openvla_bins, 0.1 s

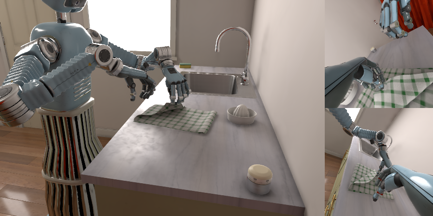R -96 -46 986, 1 93 37, 73 -26 64, 31, tips 16 66 127, 25 113 127, 6 114 127, -11 114 122, -28 117 106. L 50 -30 1119, 0 93 38, -41 -35 85, 0, tips 16 -77 127, 26 -92 127, 6 -93 127, -11 -90 122, -28 -93 106. Camera 466, 0 -93 -37

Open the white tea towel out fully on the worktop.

128 128 128 128 128 128 75 128 128 128 128 128 128 128 128 128 128 128 128 128 128 128 133 134 122 128 128 128 0 128 128 128 128 128 128 128 128 128 128 128 128 128 128 128
